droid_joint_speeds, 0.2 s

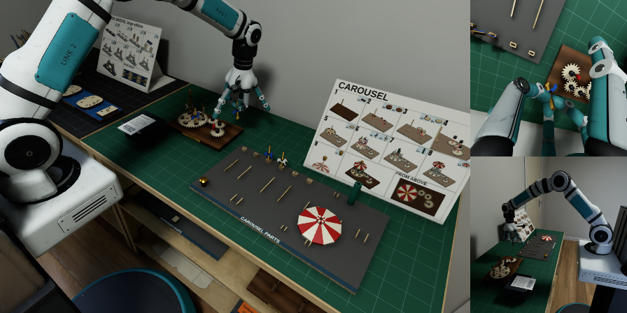R joints 8 39 83 3 62 -70, 655 -74 145, -6 6 -100, 50 86 2, 3, tips 0 -8 132, 95 -31 142, 6 7 134, -6 8 133, -100 -32 140. Torso joints 684. Base. Camera -31 -570 644, 61 45 -65, 60 -80 1

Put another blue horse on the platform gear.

[-0.27, 0.13, -0.22, -0.07, 0.13, -1.10, 1.00, 0.000, 0.000, 0.000, -0.014, 0.006, 0.010, 0.000, 0.000, 0.000, 0.000, 0.000, 0.000, 0.000, 0.000, 0.000, 0.000, 0.000, 0.000, 0.00]
